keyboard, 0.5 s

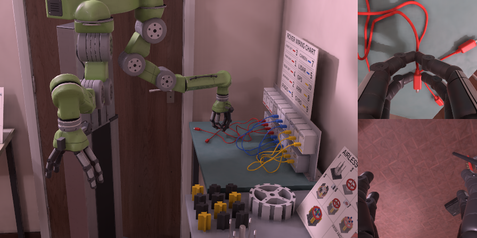R -290 621 1133, 0 100 0, 92 0 -38, 126, tips 18 -74 147, 18 74 147, -18 74 147, -18 -74 147. L 218 868 2094, 0 100 1, -89 0 -46, 0, tips 19 1 145, 18 -7 147, -18 -11 146, -18 12 146. Base. Camera 918, 0 37 93, 100 -1 0

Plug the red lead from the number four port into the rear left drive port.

L> d13 r24 w3 e18
